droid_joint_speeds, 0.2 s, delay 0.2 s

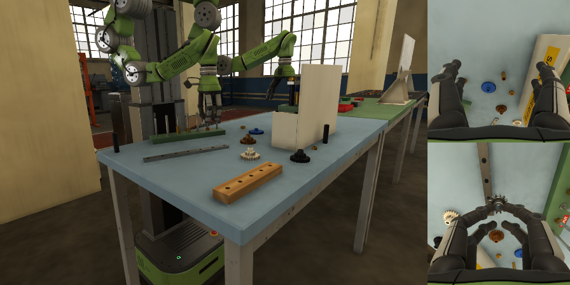R joints -22 -40 69 85 119 149 -18, 359 -86 974, 1 0 -100, -93 37 -1, 14, tips 18 -15 146, 18 15 147, -18 12 146, -18 -11 146. L joints 28 -29 80 64 116 152 -91, 405 368 1012, 0 0 -100, 100 1 0, 126, tips 18 74 147, 18 -74 147, -18 -74 147, -18 74 147. Torso joints 810. Base. Camera 965 -683 1118, -68 68 -27, 72 70 -3

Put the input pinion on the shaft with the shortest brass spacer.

[-0.61, -0.21, 0.27, 0.07, -0.31, 0.35, 0.30, 1.00, 0.000, 0.006, -0.001, 0.000, 0.000, 0.000, 0.000, -0.007, -0.002, 0.000, 0.000, 0.000, 0.00, 0.00, 0.00, 0.00, 0.00, 0.00, 0.00, 0.00, 0.000, 0.000, 0.000, 0.000, 0.000, 0.000, 0.000, 0.000, 0.000, 0.000, 0.000, 0.000, 0.000, 0.000, 0.000, 0.00]
